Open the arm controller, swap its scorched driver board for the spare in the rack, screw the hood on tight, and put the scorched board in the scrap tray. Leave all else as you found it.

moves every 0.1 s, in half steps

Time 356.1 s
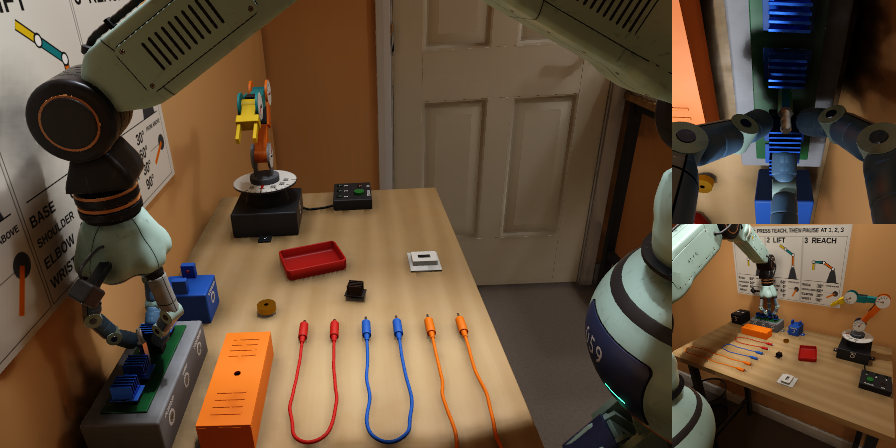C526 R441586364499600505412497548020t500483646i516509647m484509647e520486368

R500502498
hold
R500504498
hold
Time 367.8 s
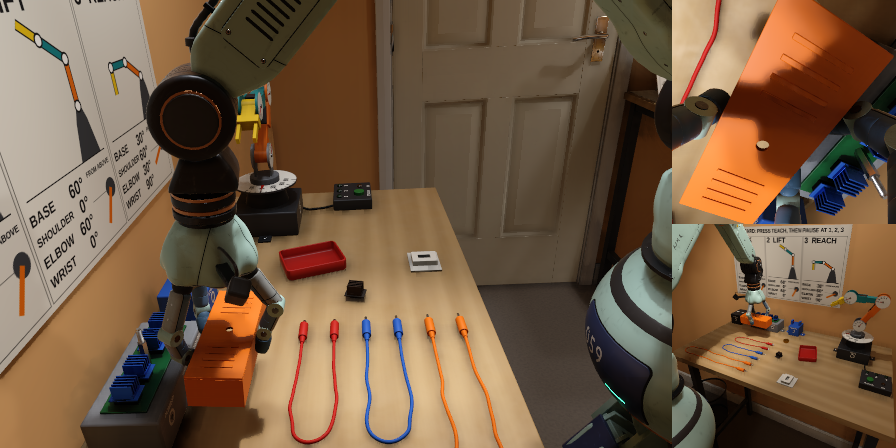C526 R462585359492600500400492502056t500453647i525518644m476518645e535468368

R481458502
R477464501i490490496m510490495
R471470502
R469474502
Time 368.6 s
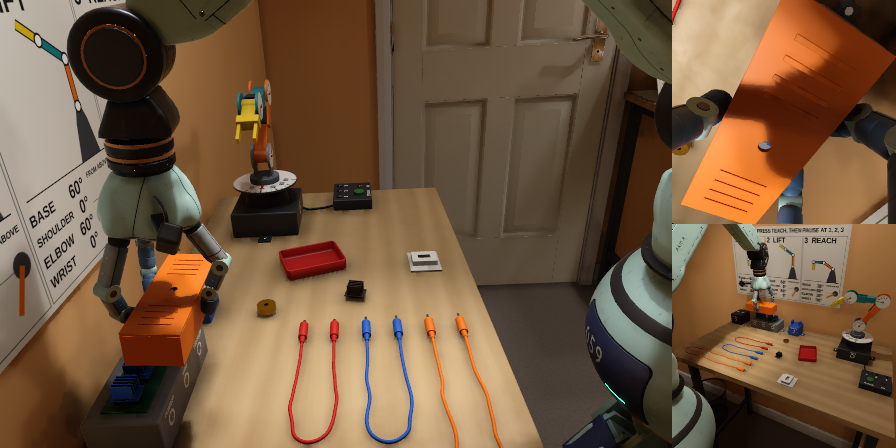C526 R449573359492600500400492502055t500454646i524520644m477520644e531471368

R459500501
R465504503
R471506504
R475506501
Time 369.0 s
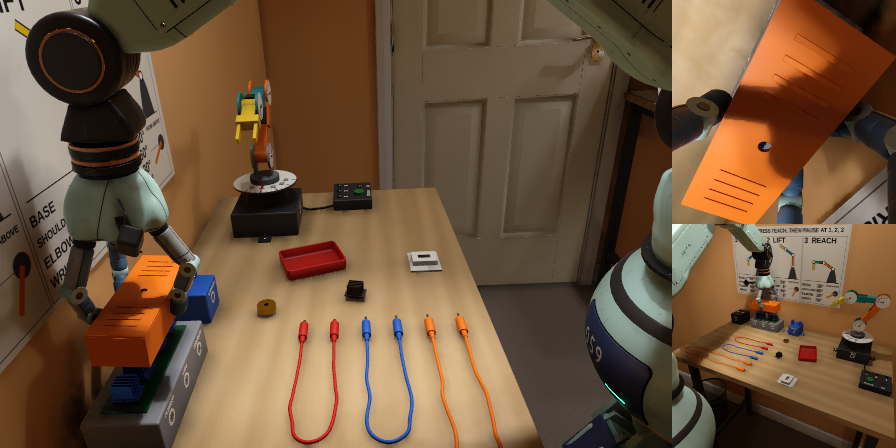C526 R441574360492600500400492502055t500454646i524520644m477520644e526478368

R482504500
R490504500
hold
R498500500
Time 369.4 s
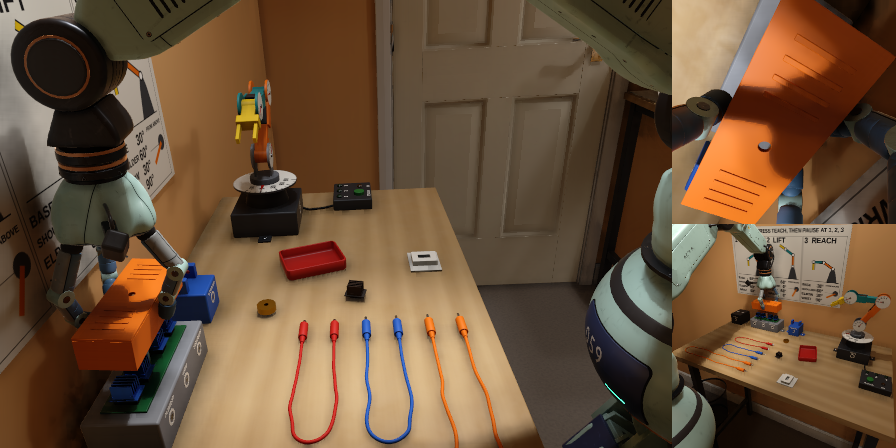C526 R439574360492600500400492502055t500454646i524520644m477520644e524480368

Ri492487496m507486496
hold
hold
R500502500
R498508500500500498500
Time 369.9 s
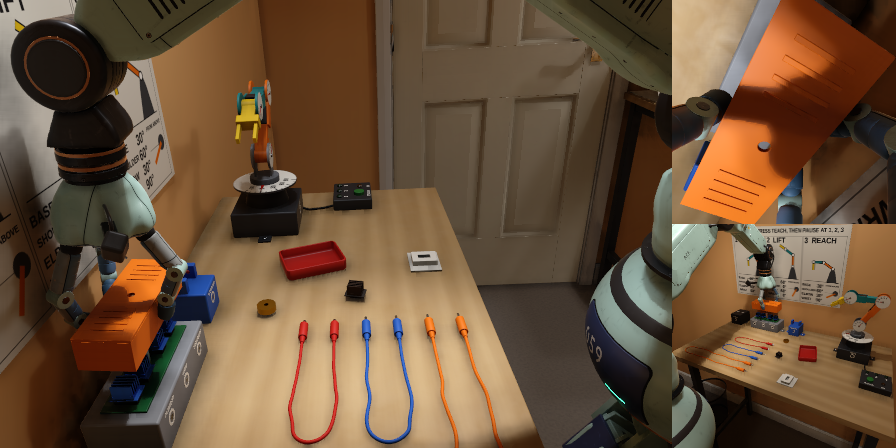C526 R438575360492600500400492502055t500454646i524520644m477520644e524480368

R498514498501500496500
R498520498
R498522498498500498500
R498522500499500496500
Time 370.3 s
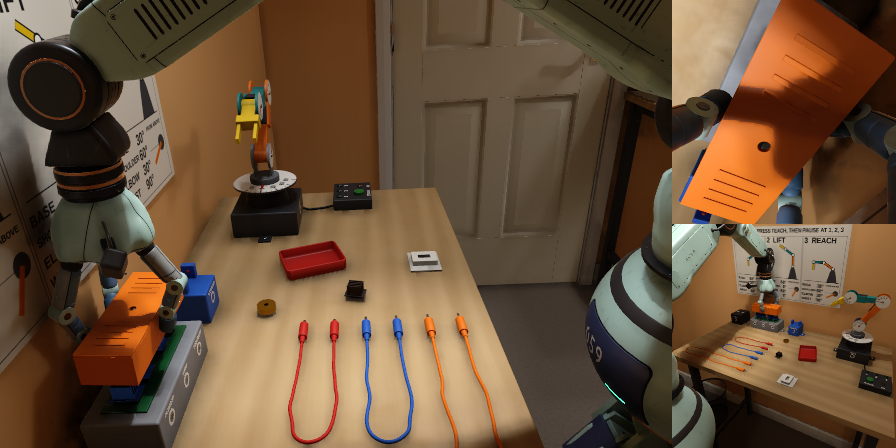C526 R438579359494600500400494502055t500454646i524520644m477520644e522483368

R498522502i493486496m507486496
R500522500
R500518500
R500514500
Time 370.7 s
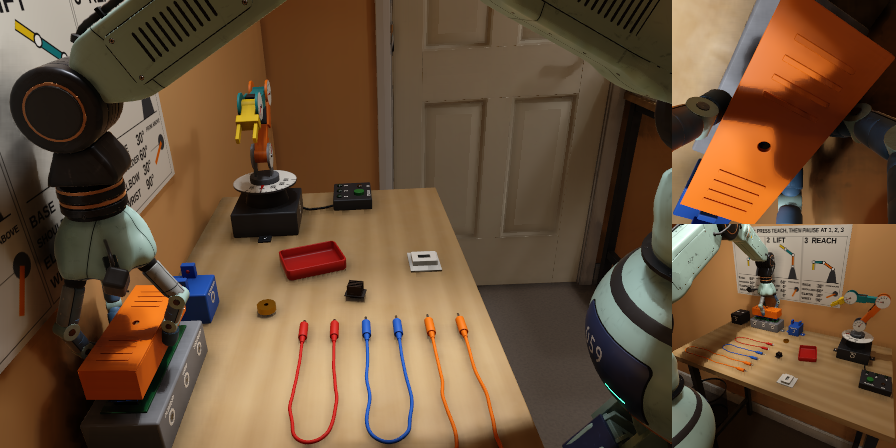C526 R438584360496600500400496502055t500454646i524520644m477520644e520486367

hold
hold
hold
R500500498
R500502498
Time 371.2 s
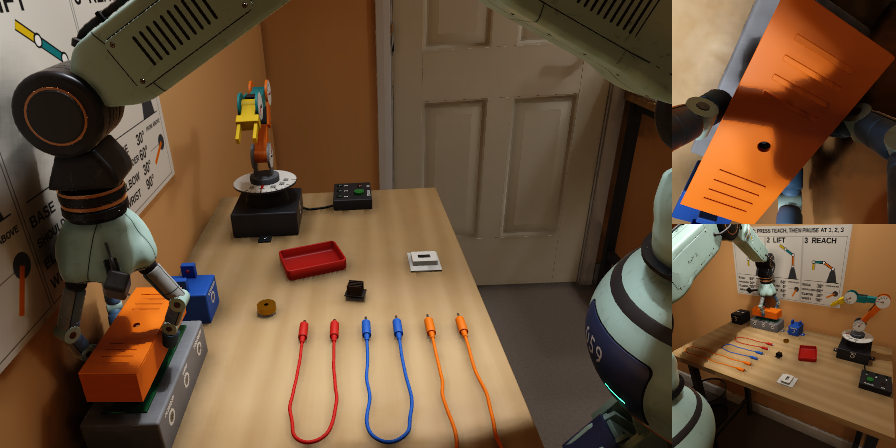C526 R438584359496600500400496502055t500454646i524520644m477520644e520487367

R500504500
R502506500
R502508500m506485496
R500508500
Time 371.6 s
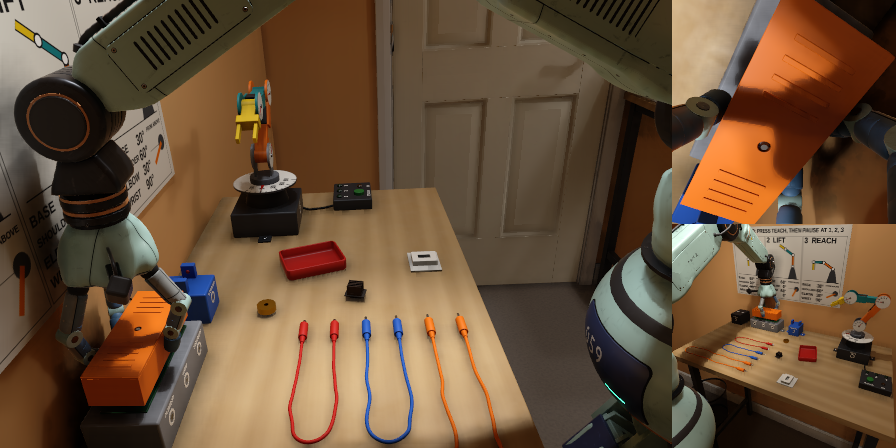C526 R438585359496600500400496502055t500454646i524520644m477519644e520487367

R500508502
R500508500
R500508500
R500508500i494485496
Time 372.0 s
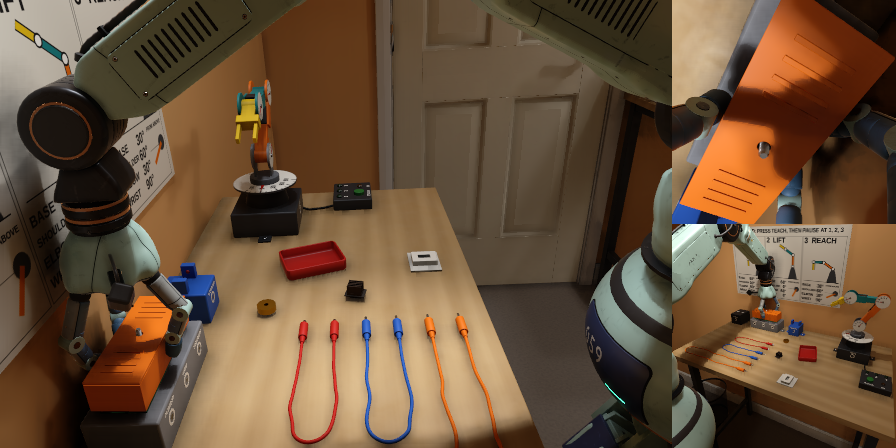C526 R438587360496600500400496502055t500454646i524519644m476519644e519488367

R500506500
R500506500
hold
R500504500500500498500
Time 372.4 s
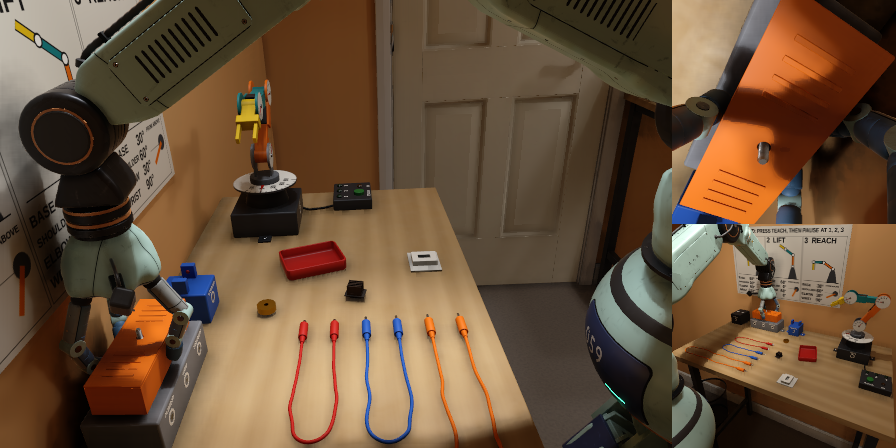C526 R438588360496600500400496502055t500454646i524519644m477519644e519488367

R500506500
R500500500
hold
hold
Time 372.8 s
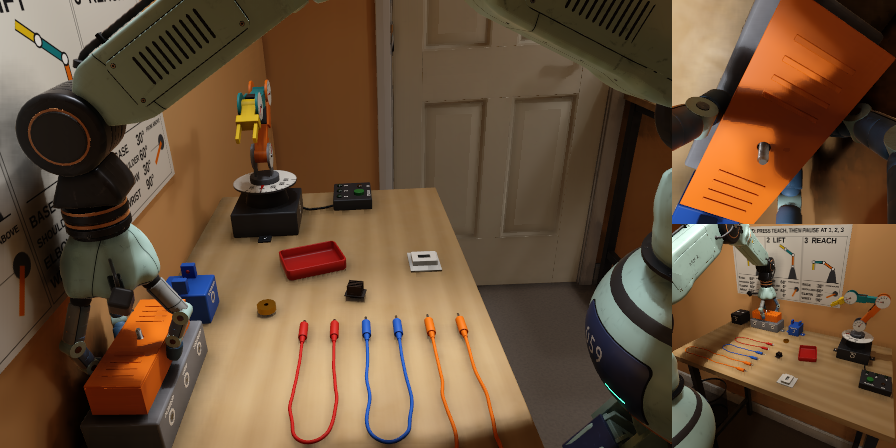C526 R438588360497600500400497502055t500454646i524519644m476519644e518489367

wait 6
R502500500500498498500i495485496m505485496
hold
hold
hold
R500500500
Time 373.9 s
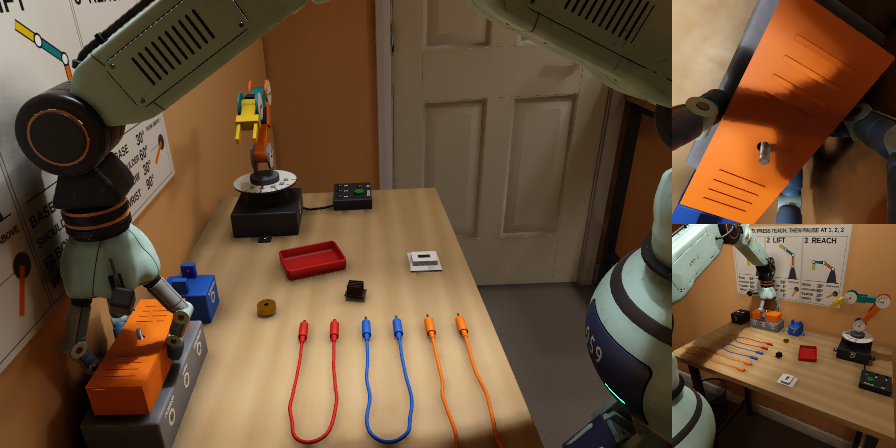C526 R438588360498600500400497501055t500454646i524519644m476519644e518489367

R500502500
hold
R500502500
R500502500
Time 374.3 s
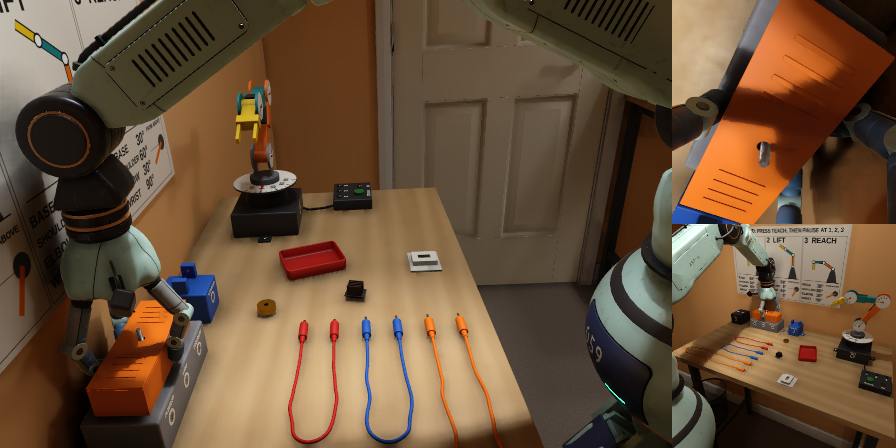C526 R438589360497600500400497501055t500454646i524519644m476519644e518490367

R500502500
R500502500
hold
R500502500
hold
Ri496484496m504485496
hold
Rt500521496i495487497m505487497
Rt500510499i497495499m503495499
Rt500499500i500501500m499500500
Rt500498500i502501500m498501500
Rt500496500i504501500m496502500
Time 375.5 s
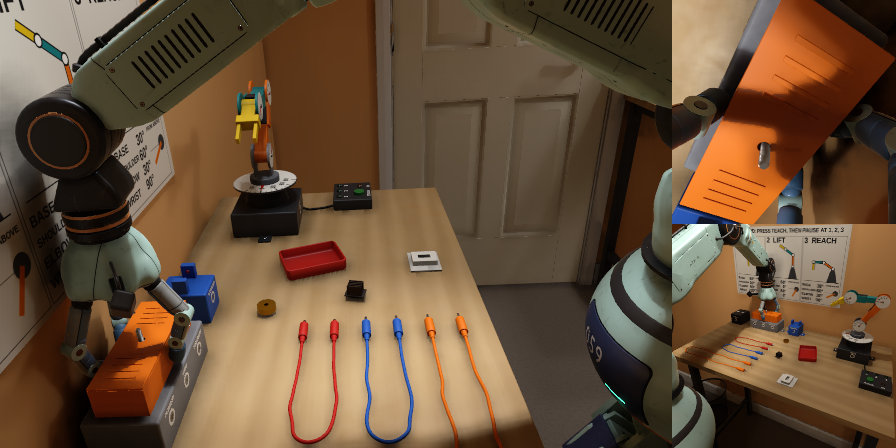C526 R438589360498600500400498501058t500452647i524521644m476520645e518490367

R500500502t500490500i517506501m483507501
Rt500490500i521507502m479508502
Rt500496500i520505501m484504501
Rt500504500i508501501m493500501
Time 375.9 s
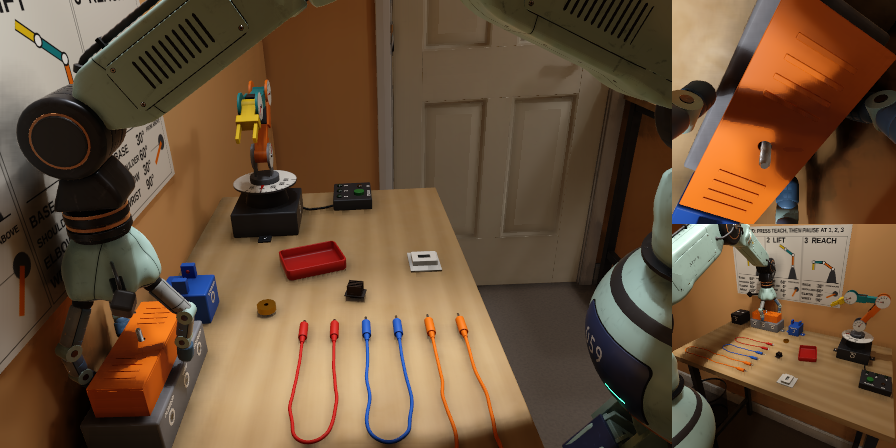C526 R438589360498600500400498501089t500443647i543527646m457527646e518490367

Rt500506500i501499500
hold
R500496500t500502500
R500490500
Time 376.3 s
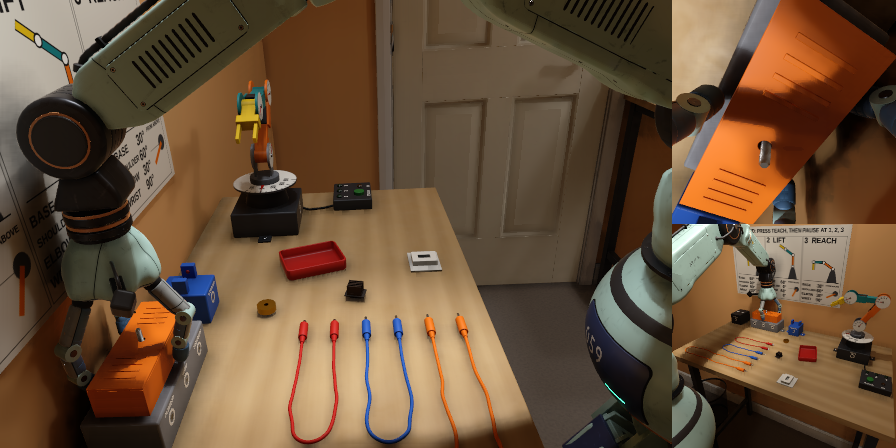C526 R438589360497600500400497501087t500448647i545526646m456526647e518490367

R500480500
R500470500
R506460501
R514452503
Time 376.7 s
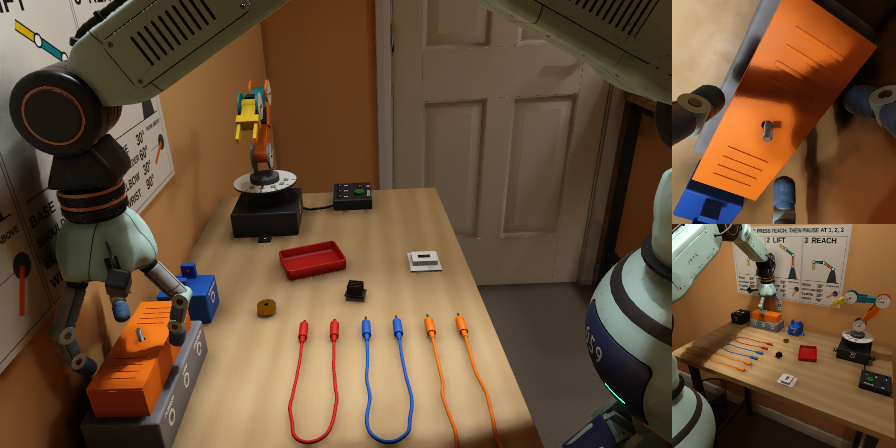C526 R438584360497600500400497501086t500449647i544526646m456526647e520486368

R524458513
R535478526
R540492535500498498500
R539496539500496498500
